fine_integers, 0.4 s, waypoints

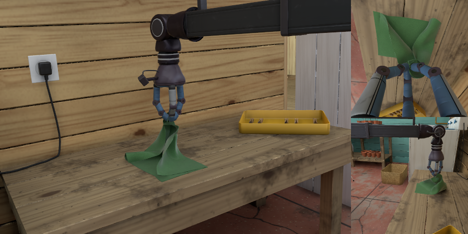R 577 769 549, 2 4 -100, 91 40 4, 2, tips 0 -9 144, 8 8 146, -8 -1 145. Camera -368 528 762, 95 23 -22, 22 -97 -6
57747,76947,54860,17139,26320,687,209,0,-871,14447,766,751,14618,-764,-91,14478

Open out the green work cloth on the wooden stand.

65526,76863,54917,17060,26219,1235,0,0,-100,14098,-550,-261,13739,478,-327,13784
